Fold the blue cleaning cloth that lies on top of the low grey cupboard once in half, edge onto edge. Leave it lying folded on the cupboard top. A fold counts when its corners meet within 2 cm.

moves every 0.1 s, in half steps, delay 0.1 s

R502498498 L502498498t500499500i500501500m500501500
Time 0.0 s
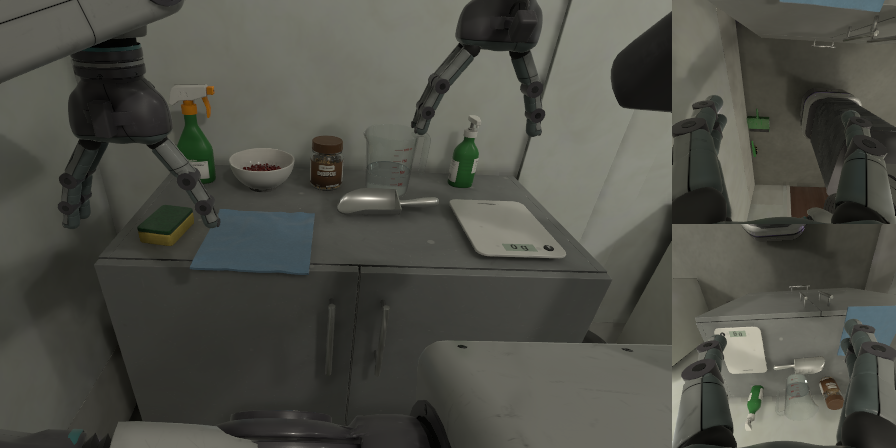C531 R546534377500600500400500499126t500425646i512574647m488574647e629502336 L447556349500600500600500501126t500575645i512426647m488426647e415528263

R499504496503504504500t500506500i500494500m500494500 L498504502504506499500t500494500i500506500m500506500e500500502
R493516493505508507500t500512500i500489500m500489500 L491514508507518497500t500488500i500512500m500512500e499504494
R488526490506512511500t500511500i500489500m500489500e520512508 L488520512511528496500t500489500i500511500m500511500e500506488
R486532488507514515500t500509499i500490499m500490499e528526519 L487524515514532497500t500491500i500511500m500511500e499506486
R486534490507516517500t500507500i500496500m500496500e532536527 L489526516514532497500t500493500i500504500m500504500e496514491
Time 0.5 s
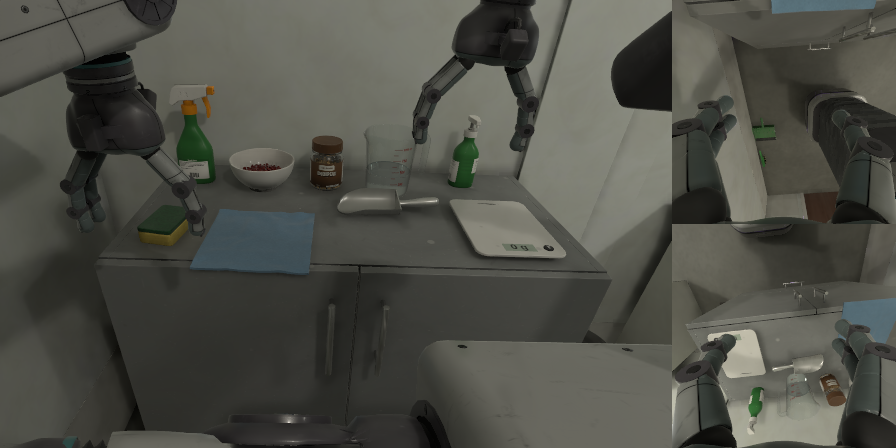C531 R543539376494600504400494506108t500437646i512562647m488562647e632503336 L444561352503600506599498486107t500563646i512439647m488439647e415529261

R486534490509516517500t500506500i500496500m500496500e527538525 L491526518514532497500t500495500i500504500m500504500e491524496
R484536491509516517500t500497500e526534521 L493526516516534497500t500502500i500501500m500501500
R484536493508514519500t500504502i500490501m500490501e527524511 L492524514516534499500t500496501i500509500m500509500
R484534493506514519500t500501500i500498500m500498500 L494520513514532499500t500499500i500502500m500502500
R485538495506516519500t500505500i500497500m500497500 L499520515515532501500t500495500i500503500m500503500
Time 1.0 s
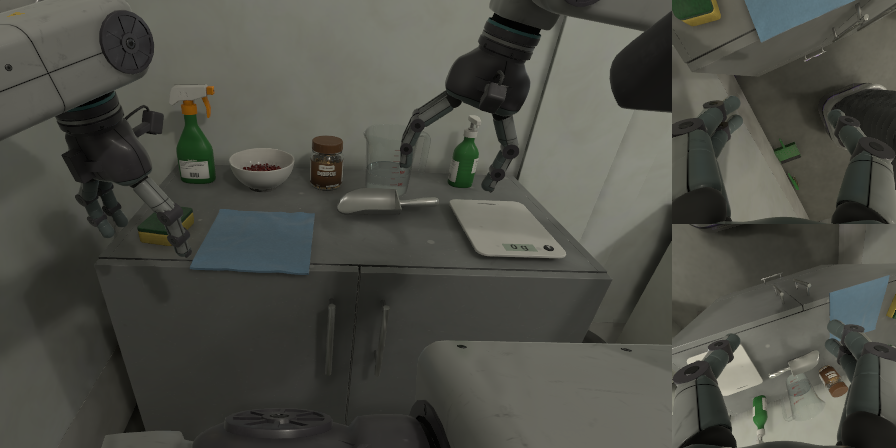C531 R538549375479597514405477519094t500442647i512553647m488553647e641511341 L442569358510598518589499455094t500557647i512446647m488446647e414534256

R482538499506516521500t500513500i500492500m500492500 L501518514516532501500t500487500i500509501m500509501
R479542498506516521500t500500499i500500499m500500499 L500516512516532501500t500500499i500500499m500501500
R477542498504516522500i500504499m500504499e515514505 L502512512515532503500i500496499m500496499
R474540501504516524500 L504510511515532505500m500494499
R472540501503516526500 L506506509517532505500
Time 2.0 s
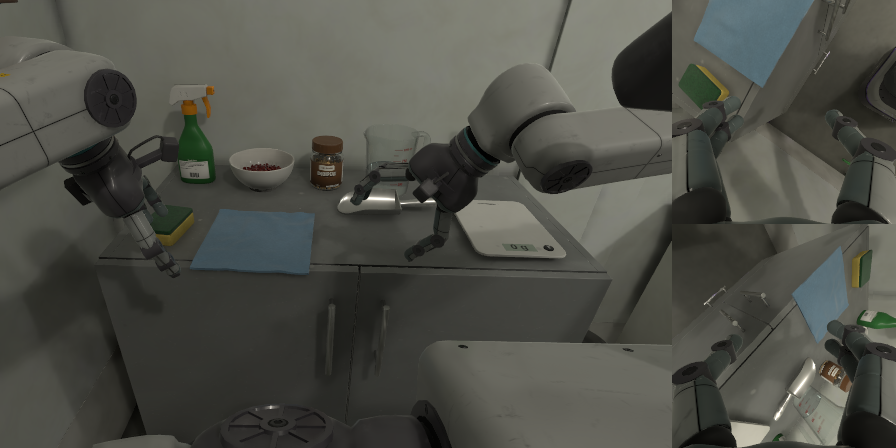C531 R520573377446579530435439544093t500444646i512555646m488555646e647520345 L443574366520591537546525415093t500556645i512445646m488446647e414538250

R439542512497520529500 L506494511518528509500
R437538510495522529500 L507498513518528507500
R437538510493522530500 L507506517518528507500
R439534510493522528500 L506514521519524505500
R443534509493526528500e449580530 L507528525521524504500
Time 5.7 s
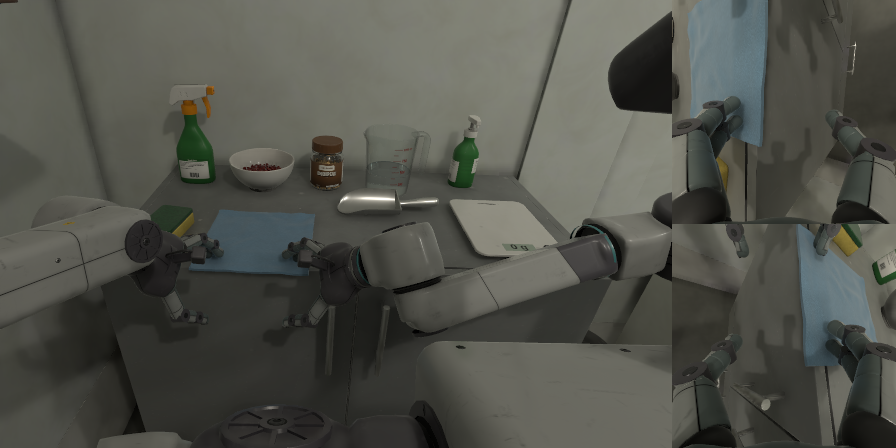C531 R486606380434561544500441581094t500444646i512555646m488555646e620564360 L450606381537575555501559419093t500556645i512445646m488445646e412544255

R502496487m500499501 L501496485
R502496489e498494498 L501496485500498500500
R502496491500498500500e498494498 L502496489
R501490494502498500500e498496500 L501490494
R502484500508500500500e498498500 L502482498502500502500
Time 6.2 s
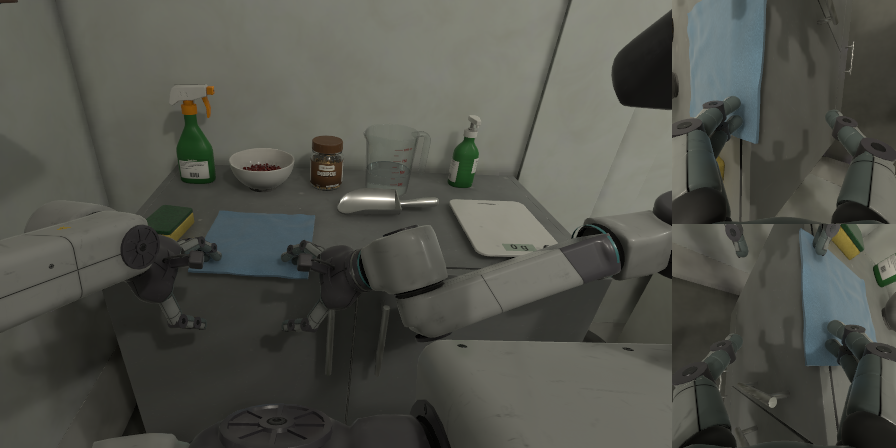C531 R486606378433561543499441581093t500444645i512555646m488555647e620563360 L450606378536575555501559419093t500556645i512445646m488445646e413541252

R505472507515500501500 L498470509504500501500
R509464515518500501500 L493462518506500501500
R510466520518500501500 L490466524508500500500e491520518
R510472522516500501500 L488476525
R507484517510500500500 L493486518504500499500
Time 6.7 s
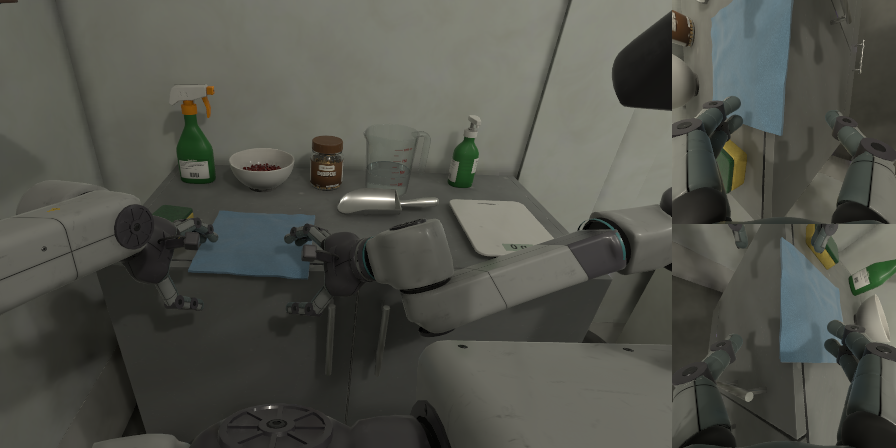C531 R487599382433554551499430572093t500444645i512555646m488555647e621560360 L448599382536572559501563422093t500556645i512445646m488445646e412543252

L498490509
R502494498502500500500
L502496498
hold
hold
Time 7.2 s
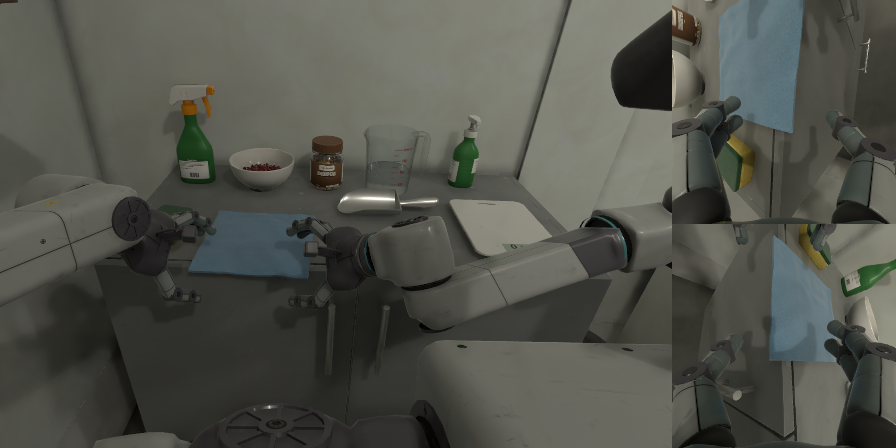C531 R488597383433552553499428569093t500444645i512555646m488555647e622560360 L447598384536572560501564423093t500556645i512445646m488445646e412544253

R502498500498500500500 L504498497
R500500500496500501500 L506500499498500500500
R498502500492500501500 L506504501496500501500
R496506501490500500500 L509506502494502501500
R496508501488502500500e492496501 L508510500494502501500
R498510500486502501500 L508512500494500499500
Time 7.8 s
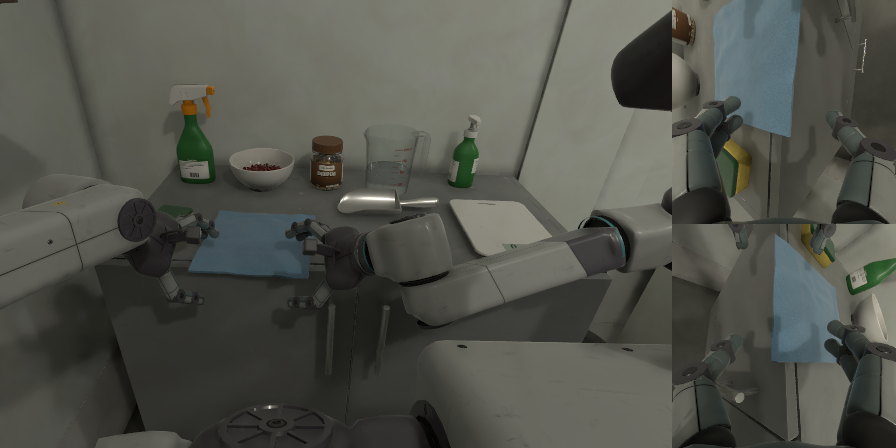C531 R487599384433555550499432573093t500444645i512555646m488554647e622560360 L449600385536573557501561421093t500556645i512445646m488445646e411545256

R498514498486500501500 L508512500492500500500
R498514498486500501500 L508512500492502501500
R500516498486502501500 L506514499494502501500
R500514498488502500500 L502512498496500501500
R502510498492500500500 L502508498496500501500
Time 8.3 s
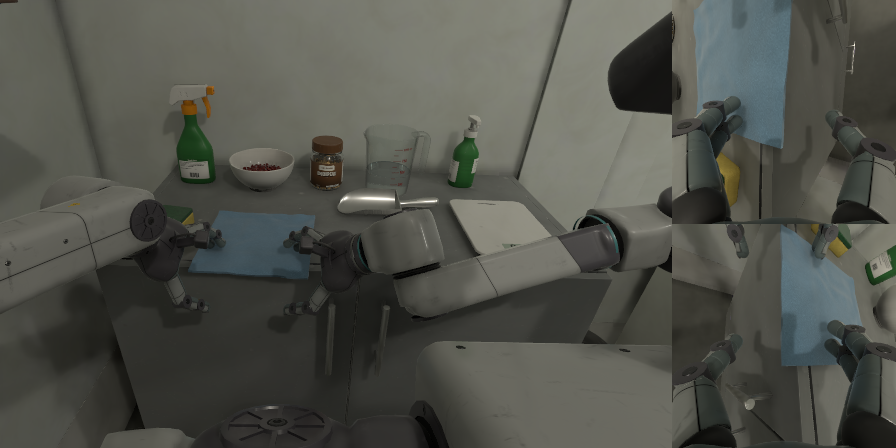C531 R486604384434561543500442582093t500444645i512555646m488554647e621561360 L450604385537577552500556417093t500556645i512445646m488445646e410547260

R502506498 L502504498
R502502498498500500500 L501500496
R503500495m500500499 L501498494
R503498493 L502498489
R500498490 L502496487
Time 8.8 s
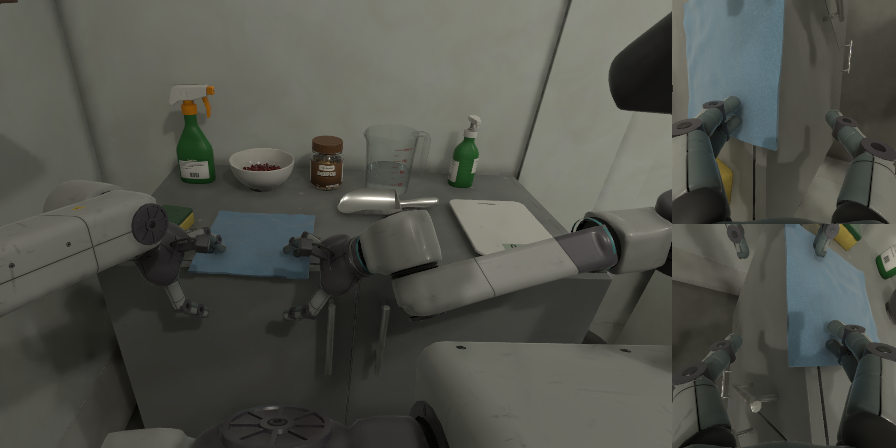C531 R486606383434563541500446584094t500444645i512555646m488556647e621562360 L450606384536578551499555416094t500556645i512445646m488444646e410547260

R499498486500498500500 L501496485500498500500
R501498485m500497501 L501496484m500503501
R502496489e498496498 L501496484
R502496489m500496501e498494498 L499496486m500503501
R500498490 L500498488
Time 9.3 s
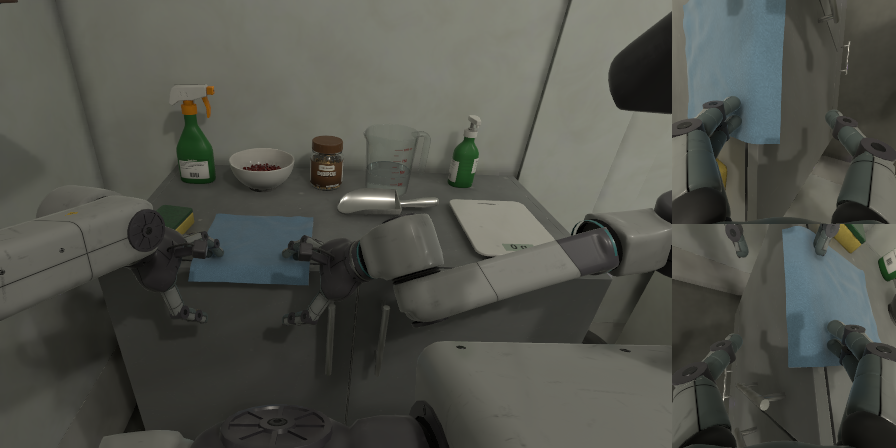C531 R486606381433563540500446584094t500444645i512555646m488557646e621562360 L450606381536578551500555416094t500556645i512445646m488444647e411545256

R501498494500498500500 L502498491m500503500
R502490498506498501500 L502488498502498500500
R504480501515500501500m500497500 L500478500506498499500
R507472503520500500500m500499500 L494470503510500500500m500501500
R509470504526500499500m500501500 L491470508515502501500m500499500
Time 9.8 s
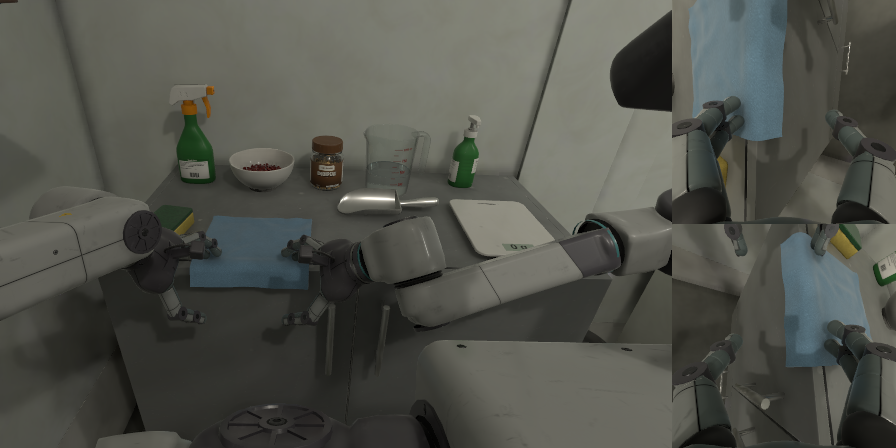C531 R486604380433560543499441581093t500444645i512555646m488554647e621562360 L450604380536577553501556417093t500556645i512445646m488447647e412544254

R511478504525500501500 L492480510513500502500m500498500
R511484504518500501500e504500501 L491488508508500500500
R507492503508500500500m500501500e500496500 L494492503506500499500
L498494500
hold
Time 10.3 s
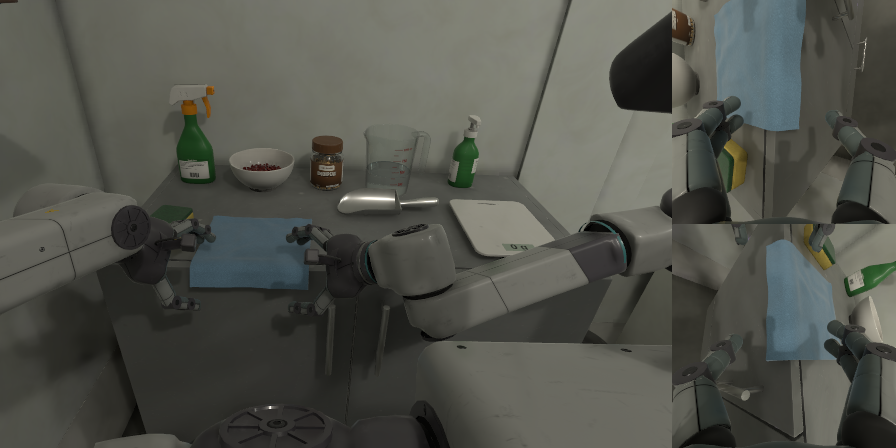C531 R488600382433552553499428569093t500444646i512555646m488554647e622561360 L447600382536572560501564423093t500556645i512445646m488445647e413543252

hold
hold
hold
R502508510t500502500i500498500m500499500 L502510510t500498500i500502500m500501500
R502518520502500500500t500506500i500494500m500496500 L504522522t500493500i500505500m500504500
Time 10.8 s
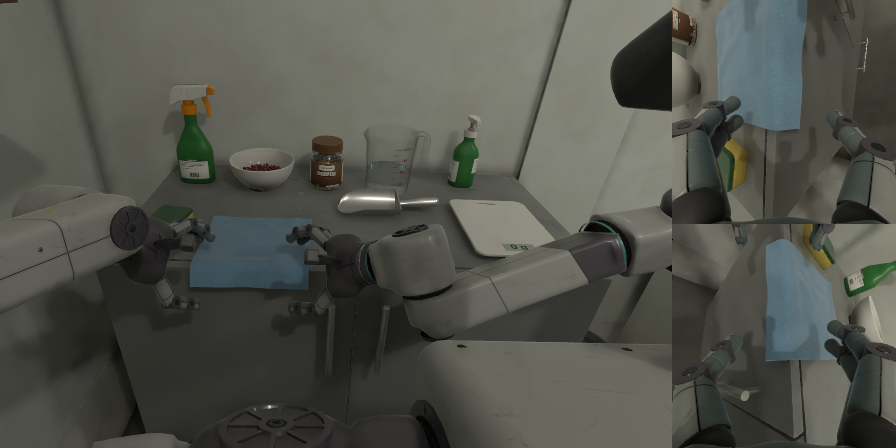C531 R488600383433552553499428569093t500444645i512555646m488554647e622561360 L447601383536571560501564423093t500556645i512445646m488445647e412544253

R502516530t500502500i500498500m500499500 L504520532498498500500t500498500i500502500m500501500
R501506536t500506500i500495500m500496500 L501508536t500494500i500505500m500504500
R500500535t500499500i500501500m500500499e498498500 L500500533t500502500i500499500m500500499
R502498530m500501500e498496500 L501498526m500500499
R503496518m500501500e498498500 L501496516m500499500
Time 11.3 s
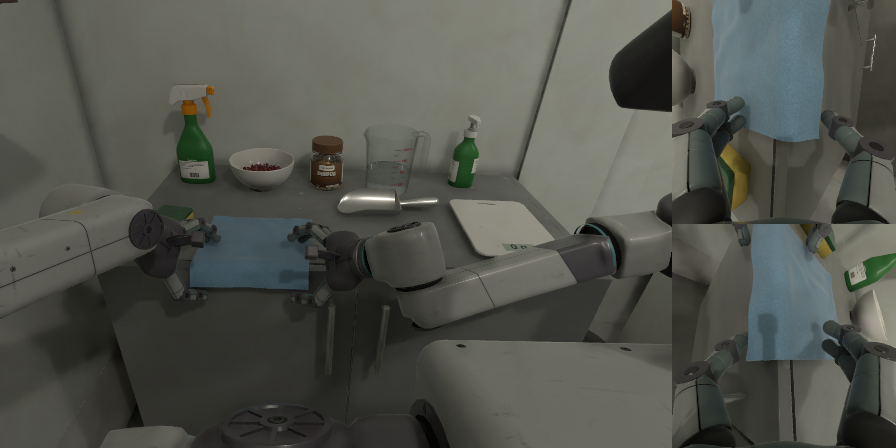C531 R487603391433552553499428569085t500449646i512551646m488551646e622563360 L447605392536572559501563423085t500552645i512449646m488449646e410548261

L501496504
hold
hold
hold
hold
R500496492t500506500i500494500m500495500 L502494489t500493500i500506500m500505500
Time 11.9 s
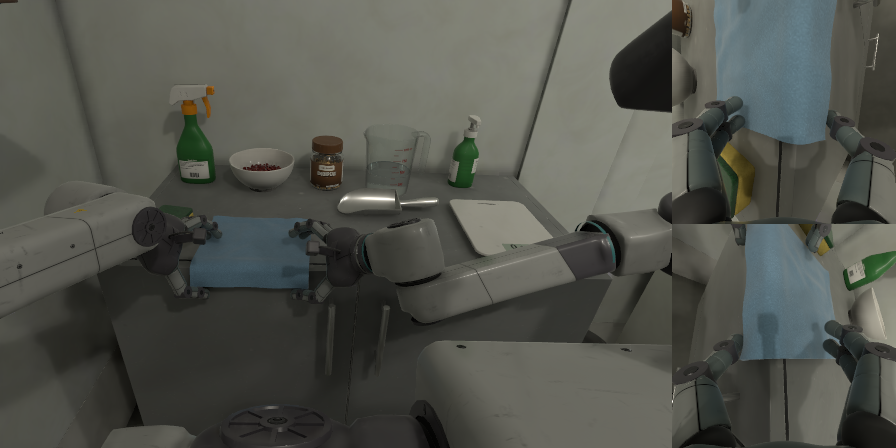C531 R488603393433552553499428569088t500447646i512552646m488553646e622562360 L447605393536572560501563423089t500554645i512448646m488448647e409549263

R501492485 L503490483
R501488485i500494500m500495500 L503486483t500495500i500506500m500505500
R502486489i500494500m500495500 L500484490i500506500m500505500
R502486491i500494500m500495500 L501484494502502500500i500506500m500505500
R503486493t500502500i500494500m500495500 L503484493t500499500i500505500m500505500
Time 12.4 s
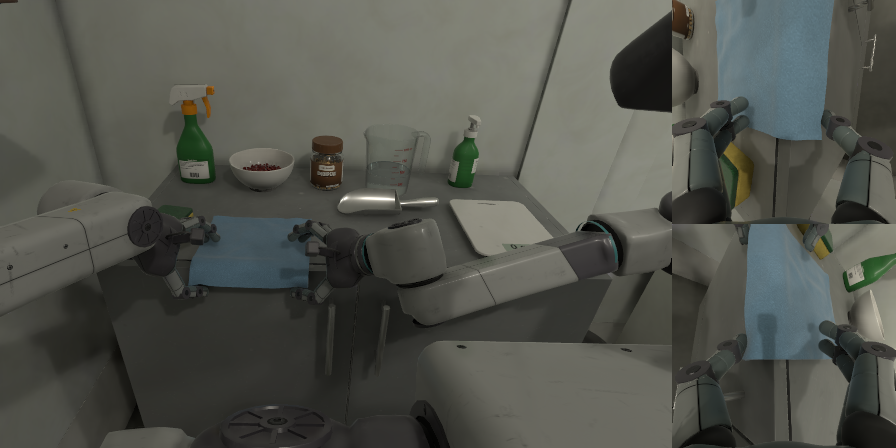C531 R488601390433552553499428569075t500452646i512544646m488546646e622562360 L447602390536572560501564423075t500548645i512456646m488454646e410547260

R500488492t500503500i500495500m500495500 L502486491t500497500i500505500m500505500
R500488492t500504500i500495500m500495500 L500486492t500496500i500505500m500505500
R500488492i500495500m500495500 L500486492t500496500i500505500m500505500
R503490493t500505500i500495500m500495500 L502486491t500495500i500505500m500505500
R502490491t500505500i500495500m500495500 L503488493t500495500i500505500m500505500
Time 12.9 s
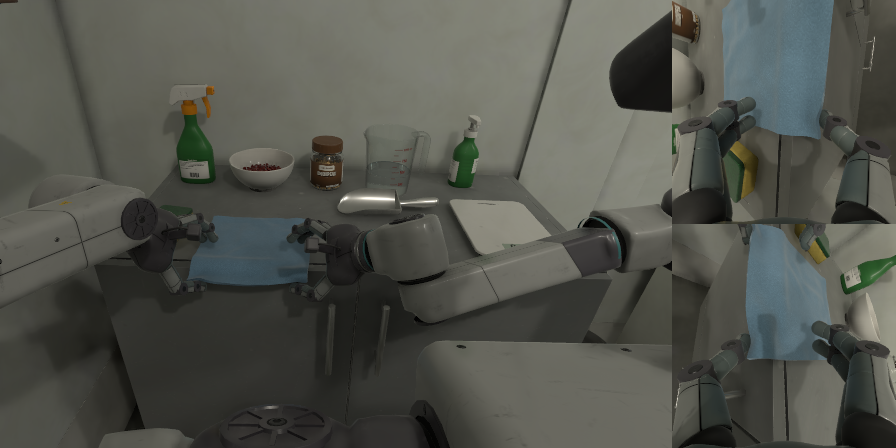C531 R487599389433552553499428569065t500456646i512537646m488539646e622561360 L447600389536571560501564423065t500544645i512462646m488461646e411546258

R503490493t500505500i500495500m500495500 L503488493t500495500i500505500m500505500
R501492494t500505500i500495500m500495500 L500490492t500495500i500505500m500505500
R501494494t500505500i500495500m500495500 L500492492t500495500i500505500m500505500
R500494492t500505500i500496500m500495500 L503492493t500495500i500505500m500505500
R503494493t500505500i500496500m500495500 L503492493t500495500i500505500m500505500
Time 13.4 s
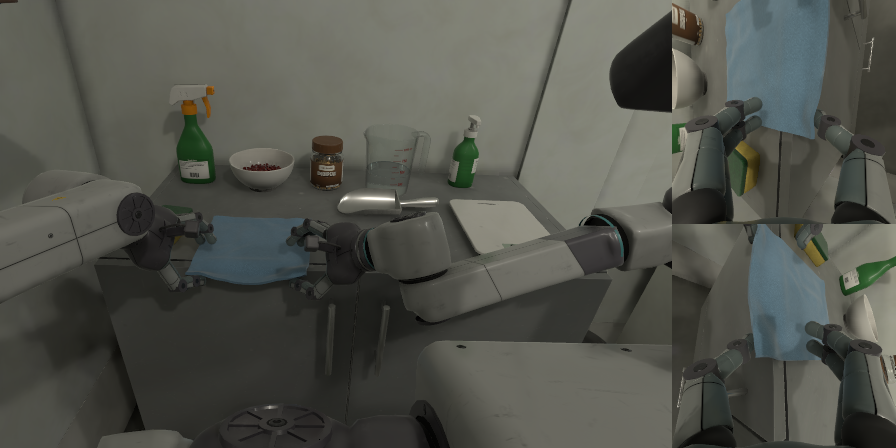C531 R487598387433552553499428569051t500463646i512530646m488532647e622560360 L447598387536571560501564423051t500537645i512469646m488468647e411545256

R503494493t500505500i500496500m500495500 L500492492t500495500i500505500m500505500
R503494493t500505500i500496500m500495500e498494500 L500494492t500495500i500505500m500505500
R501494494t500505500i500496500m500495500 L503494493t500495500i500505500m500505500
R501494494t500505500i500496500m500495500 L503494493t500495500i500504500m500505500
R503494493t500505500i500496500m500495500 L501492494t500495500i500504500m500505500
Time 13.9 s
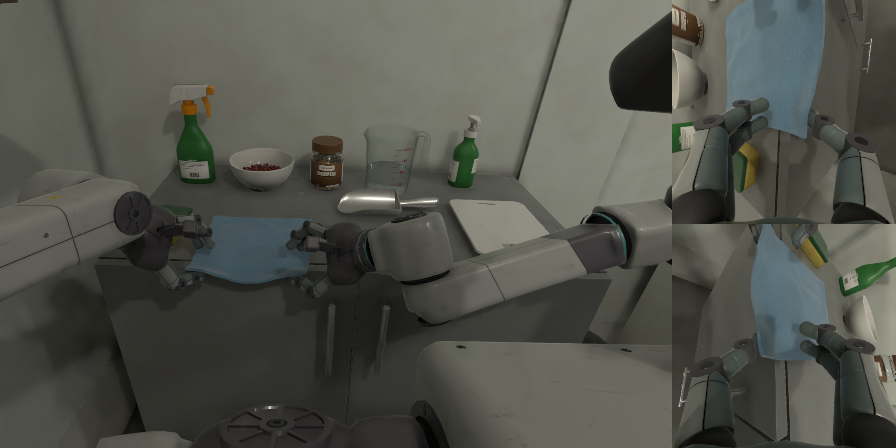C531 R488597386433552553499428569037t500471646i512524646m488525647e622559360 L447597386536571560501564423036t500529646i512477646m488475647e411545255

R503496493t500505500i500496500m500495500 L500494492t500495500i500504500m500505500
R503496495t500505500i500496500m500495500 L502494491t500495500i500504500m500505500
R503498495t500505500i500496500m500495500 L503496493t500495500i500504500m500505500
R503498495t500505500i500496500m500495500 L501496494t500495500i500504500m500505500
R503498493t500505500i500496500m500495500 L501498494t500495500i500504500m500505500
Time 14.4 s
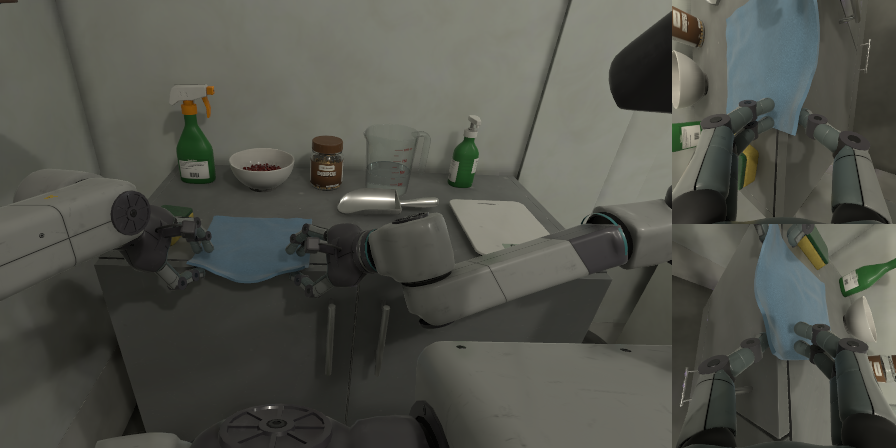C531 R488597385433552553499428569022t500479646i512518646m488518647e622559360 L447596384536571560501564423022t500521646i512482646m488482647e412544253

R503498493t500505500i500496500m500495500 L501498494t500495500i500504500m500505500
R501498494t500505500i500496500m500495500 L501498494t500495500i500504500m500505500
R501498496t500505500i500496500m500495500 Lt500495500i500505500m500505500
Rt500505500i500496500m500495500 L501496496t500495500i500505500m500505500
R502498498t500505500i500496500m500495500 Lt500495500i500505500m500505500
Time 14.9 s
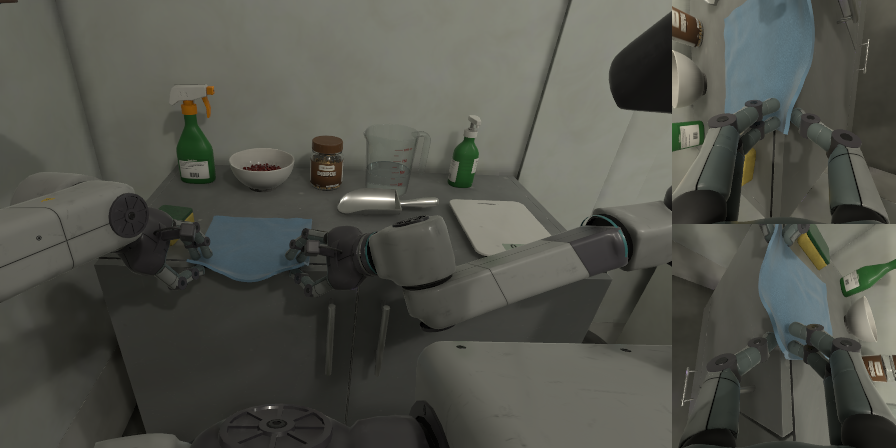C531 R488597384433552553499428569008t500486646i512513646m488511647e622559360 L447597383536571560501564423008t500514646i512488646m488490647e412543252

Rt500505500i500496500m500495500 Lt500495500i500505500m500505500
Rt500505500i500496500m500495500 Lt500495500i500505500m500506500
Rt500506499i500495500m500494499 Lt500495500i500505500m500506500
Rt500507499i500495500m500493499 Lt500493499i500506499m500506499
Rt500502499i500494500 Lt500496498i500503499m500504498
Ri500493499m500497498 Lt500487494i500510496m500511495
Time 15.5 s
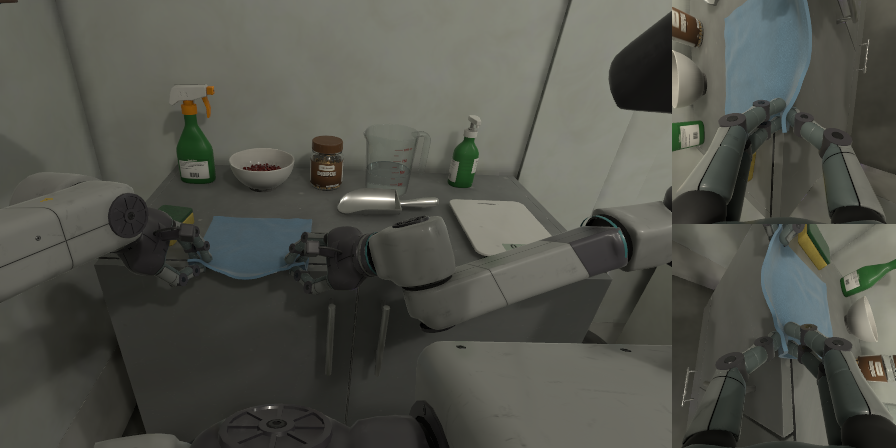C531 R488597384433552553499428569000t500491647i512508648m488506648e622559360 L447597383536571560501564423000t500509647i512494648m488495649e412543252

Rt500508497i500494498m500493497 Lt500479489i500516492m500518491
Rt500518492i500489494m500487494 Lt500474486i500520490m500522489
Rt500525487i500484491m500481491 Lm500521489
Rt500526485i500482490m500479489
Lt500476486
hold
R502496498
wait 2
R502476502492500500500 L503478504494500501500
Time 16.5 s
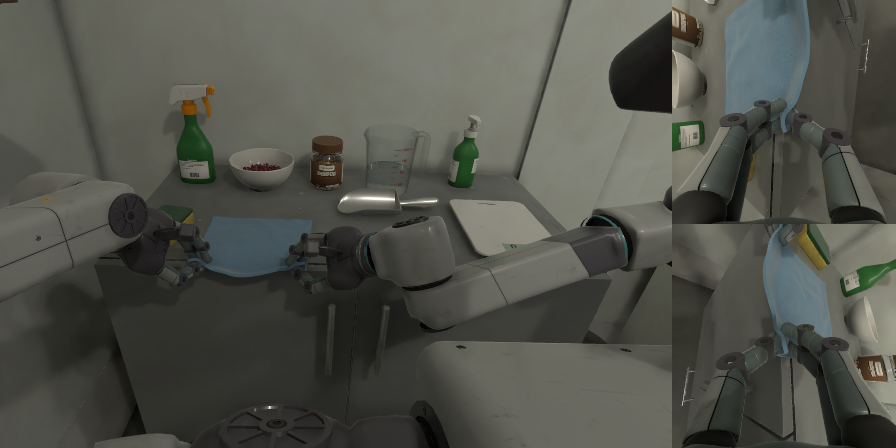C531 R488597384433552553499428569000t500492646i512505647m488505648e622559360 L447597383536571560501564423000t500507646i512495647m488496648e412543252

R502456510482500499500e504464497 L502458510488500500500
R502446522478500500500e503454495 L502448520484500501500
R502452532478500500500e501458496 L502450530482500501500
R502458542478500500500e497464496 L502458542484500499500
R503462550478500500500 L501464551484500499500
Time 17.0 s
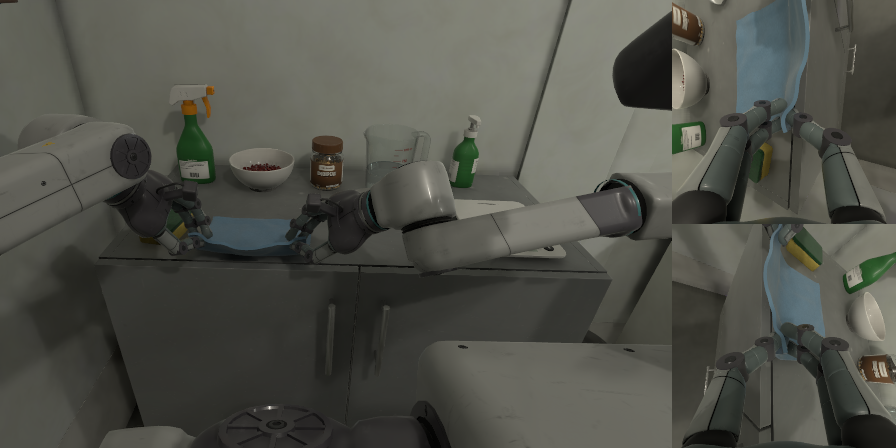C531 R488587390433560543499441581000t500492646i512504647m488505648e623550359 L447586389536579550501553415000t500507646i512495647m488496648e410548262

R502470553478500500500 L502472555484500501500
R503478557478500500500 L503478557484500501500
R502492555480500500500 L501490557484500501500e517556611
R503500557478502500500 L501498559486500501500
R503510557478502500500 L503510557484498501500
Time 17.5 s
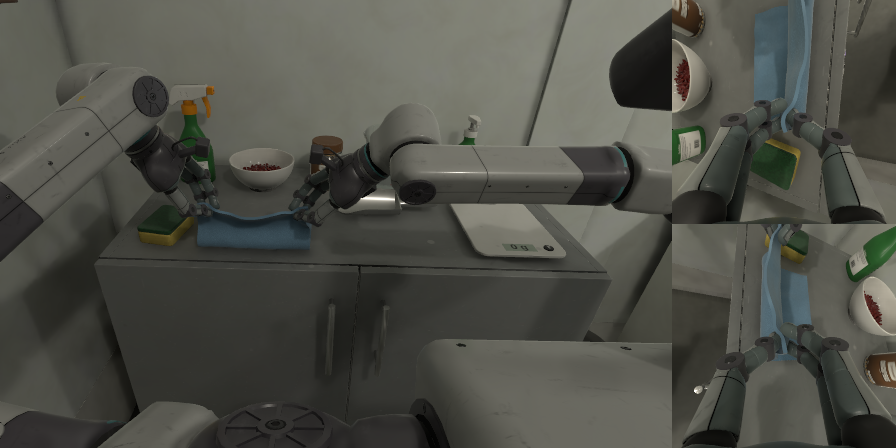C531 R488582407433569529499461592000t500492646i512504647m488505648e619546358 L447582406537586536501538408000t500507646i512495647m488496648e411566295

R502524553477500498500 L502524553482498501500
R502532544475500499500 L503532546482500501500
R502538534476500501500 L503536536484500501500
R502536520482500501500 L502534520486500501500
R503528507486500501500 L501528508490500500500
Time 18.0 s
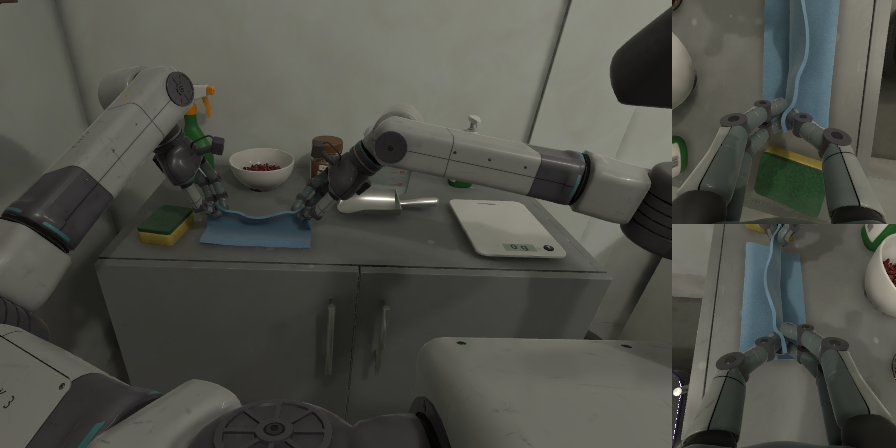C531 R488591418433573514499481598000t500492646i512504646m488505648e610553358 L447591417536590522501523403000t500507646i512496647m488496648e418571312

R504512499492502500500 L500514500
R502502498
L502496498
hold
R504498497500500500500 L502498498498500500500
